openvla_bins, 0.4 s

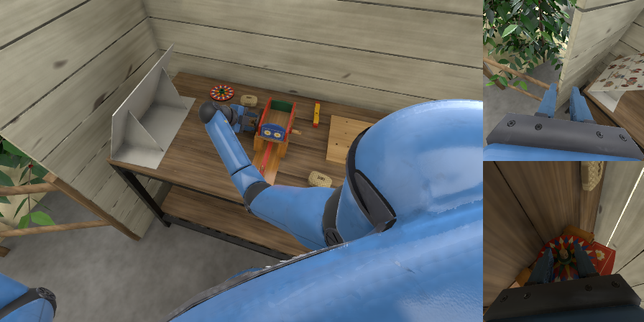R 47 -155 866, 66 0 75, 22 -96 -19, 42. L -613 8 434, -31 -29 91, 93 -31 21, 28. Base. Head -32 55. Camera 691, 0 -57 -82

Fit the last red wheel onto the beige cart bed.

106 123 110 131 117 134 113 154 160 144 128 128 128 130 128 128 128 128 128
